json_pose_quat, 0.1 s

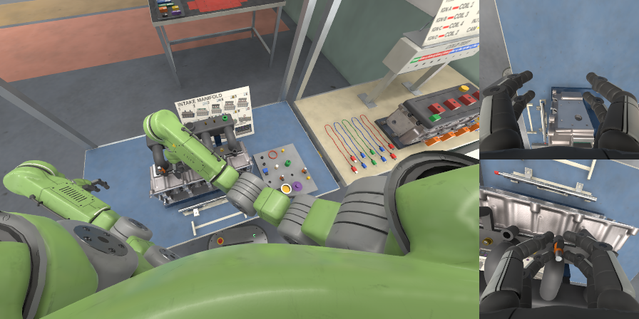R 422 164 283, 0 0 -100, -41 91 0, 13, tips 18 -15 146, 18 15 146, -18 15 146, -18 -16 146. L 335 517 237, 0 -1 -100, 98 18 0, 84, tips 18 50 146, 18 -50 147, -18 -50 147, -18 50 147. Base. Camera 95 -6 920, 45 -7 -89, -14 -99 0
{"right": {"position": [0.422, 0.164, 0.283], "rotation": [0.001, 0.212, -0.977, 0.000], "gripper": 0.013, "thumb": [0.018, -0.015, 0.146], "index": [0.018, 0.015, 0.146], "middle": [-0.018, 0.015, 0.146], "ring": [-0.018, -0.016, 0.146]}, "left": {"position": [0.335, 0.517, 0.237], "rotation": [0.002, 0.638, 0.770, -0.002], "gripper": 0.084, "thumb": [0.018, 0.050, 0.146], "index": [0.018, -0.050, 0.147], "middle": [-0.018, -0.050, 0.147], "ring": [-0.018, 0.050, 0.147]}, "base": [0.000, 0.000, 0.000]}

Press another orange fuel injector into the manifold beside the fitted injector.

{"right": {"rotation": [0.001, 0.212, -0.977, 0.001], "gripper": 0.021, "thumb": [0.018, -0.019, 0.146], "index": [0.018, 0.018, 0.146], "middle": [-0.018, 0.019, 0.147], "ring": [-0.018, -0.018, 0.146]}, "left": {"position": [0.335, 0.518, 0.237]}}
